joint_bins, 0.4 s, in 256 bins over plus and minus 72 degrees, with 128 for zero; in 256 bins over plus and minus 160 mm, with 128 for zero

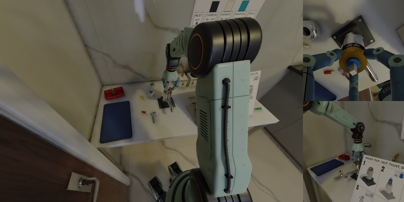R joints 25 20 91 5 60 148, 455 -214 144, 0 0 -100, -100 -8 0, 44, tips 0 -30 145, 26 14 146, -26 16 146. Torso joints 205. Base. Camera 43 169 632, 57 -35 -74, -52 -85 0

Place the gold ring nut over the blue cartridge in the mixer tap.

128 128 128 128 128 86 107 128 114 131 143 137 133 114 138 133 128 128 128 128
